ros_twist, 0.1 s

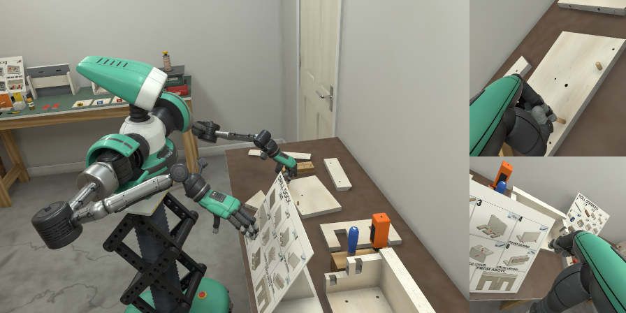R 449 -352 297, 17 -3 -99, 98 -8 17, 96, tips 15 -12 123, 21 106 124, 4 106 125, -13 107 122, -28 104 102. L 513 275 65, 0 1 -100, -100 -3 0, 0, tips 21 -44 81, 17 -48 125, 6 -44 75, -10 -40 66, -22 -39 60. Base. Camera 699 -1136 971, -25 84 -48, 97 24 -8

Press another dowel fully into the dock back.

right_twist: {linear: {x: 0.000, y: 0.000, z: 0.000}, angular: {x: 0.00, y: 0.00, z: 0.00}}
right_gripper: {position: 0.096}
right_thumb: {thumb_x: 0.000, thumb_y: 0.000, thumb_z: 0.000}
right_index: {index_x: 0.000, index_y: 0.000, index_z: 0.000}
right_middle: {middle_x: 0.000, middle_y: 0.000, middle_z: 0.000}
right_ring: {ring_x: 0.000, ring_y: 0.000, ring_z: 0.000}
right_little: {little_x: 0.000, little_y: 0.000, little_z: 0.000}
left_twist: {linear: {x: -0.002, y: 0.000, z: -0.027}, angular: {x: 0.00, y: 0.00, z: 0.00}}
left_gripper: {position: 0.000}
left_thumb: {thumb_x: 0.000, thumb_y: 0.000, thumb_z: 0.000}
left_index: {index_x: 0.000, index_y: 0.000, index_z: 0.000}
left_middle: {middle_x: 0.000, middle_y: 0.000, middle_z: 0.000}
left_ring: {ring_x: 0.000, ring_y: 0.000, ring_z: 0.000}
left_little: {little_x: 0.000, little_y: 0.000, little_z: 0.000}
cmd_vel: {linear: {x: 0.000, y: 0.000}, angular: {z: 0.00}}
